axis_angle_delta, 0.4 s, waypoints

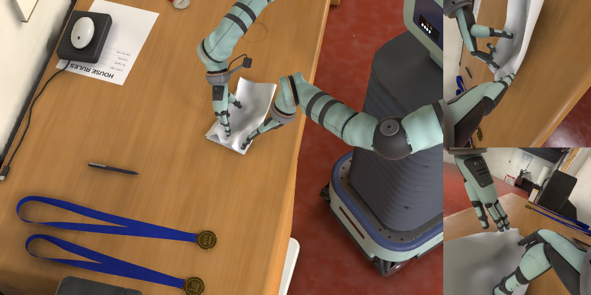R 519 -249 764, -24 30 -93, 78 63 0, 57, tips 13 -8 104, 13 86 105, 5 36 62. L 476 -102 778, 2 52 -85, -68 63 37, 25, tips 47 -87 63, 23 -120 81, 4 -128 85. Camera 953 576 2253, -21 -45 -87, -85 52 -6

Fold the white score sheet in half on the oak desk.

right position: 0.0 0.0 0.4; rotation: 0.28 -0.76 0.59 0.1; gripper: 5.6; thumb: -0.1 0.2 0.0; index: -0.1 0.1 0.0; middle: 0.0 0.0 -0.1
left position: -0.6 0.9 2.9; rotation: 0.74 0.67 0.02 0.4; gripper: 2.5; thumb: 0.0 0.0 0.0; index: 0.0 0.0 0.1; middle: 0.0 0.0 0.0
